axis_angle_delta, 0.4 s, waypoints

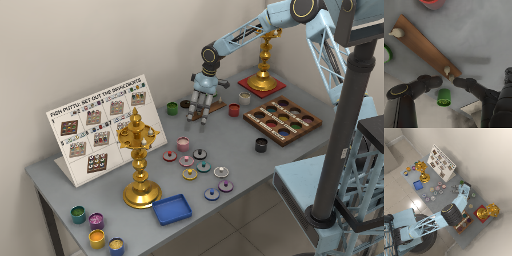R 788 274 55, 8 19 -98, -90 44 2, 21, tips 0 -23 158, 30 124 157, 0 21 160, -30 125 157. Base. Camera -792 842 1284, 74 -25 -63, -32 -95 0

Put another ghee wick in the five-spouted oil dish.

position: -0.1 0.2 -3.2; rotation: -0.68 -0.70 -0.22 0.2; thumb: 0.0 0.0 0.0; index: 0.0 -0.1 0.0; middle: 0.0 0.0 0.0; ring: 0.0 0.0 0.0
